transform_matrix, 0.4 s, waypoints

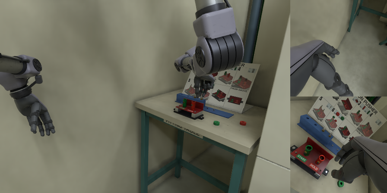R 371 -422 994, 0 1 -100, 70 -71 0, 23, tips 15 28 124, 22 66 125, 5 66 126, -11 40 66, -27 37 59. L 128 230 934, -52 -32 -79, -84 1 54, 96, tips 15 12 123, 26 -105 124, 5 -106 125, -16 -106 122, -40 -102 103. Base. Camera -475 -109 1253, 95 -5 -30, -4 -100 1
right matrix: 0.709 0.705 -0.001 0.371 0.705 -0.709 0.006 -0.422 0.004 -0.005 -1.000 0.994; gripper: 0.023; thumb: 0.015 0.028 0.124; index: 0.022 0.066 0.125; middle: 0.005 0.066 0.126; ring: -0.011 0.040 0.066; little: -0.027 0.037 0.059
left matrix: 0.164 -0.840 -0.518 0.128 -0.947 0.014 -0.321 0.230 0.277 0.543 -0.793 0.934; gripper: 0.096; thumb: 0.015 0.012 0.123; index: 0.026 -0.105 0.124; middle: 0.005 -0.106 0.125; ring: -0.016 -0.106 0.122; little: -0.040 -0.102 0.103
base: 0.000 0.000 0.000

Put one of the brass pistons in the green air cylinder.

right matrix: 0.553 0.833 0.002 0.532 0.833 -0.553 0.003 -0.457 0.003 0.000 -1.000 0.988; middle: 0.005 0.066 0.125
left matrix: 0.164 -0.840 -0.518 0.129 -0.947 0.014 -0.322 0.230 0.278 0.543 -0.792 0.934
